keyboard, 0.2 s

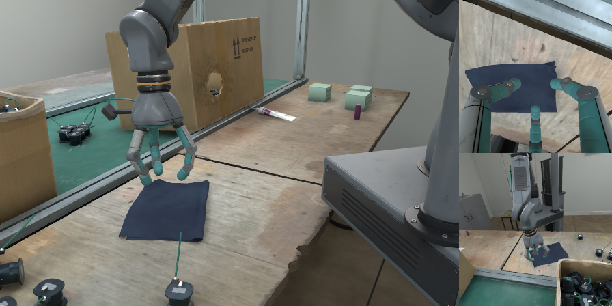R -123 314 712, 5 99 -13, 63 7 77, 56, tips 0 -36 147, 31 18 146, -31 18 147. Camera 1115, 0 36 93, 100 0 0

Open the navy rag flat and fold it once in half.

-
